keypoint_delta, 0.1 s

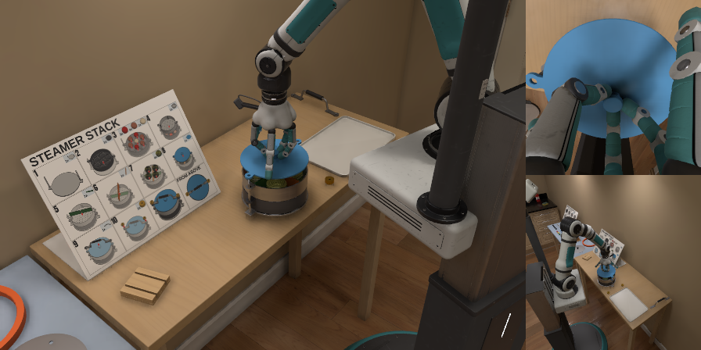R 17 741 1131, 0 100 0, 99 0 16, 17, tips 0 -17 146, 100 -32 140, 10 13 146, -9 13 147, -100 -32 140. Base. Camera 1763, -1 58 81, 100 2 0

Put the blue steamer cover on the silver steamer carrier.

R500501501516500501487500496t500517490i501500500m492489493r508487492l500500500 B500500500
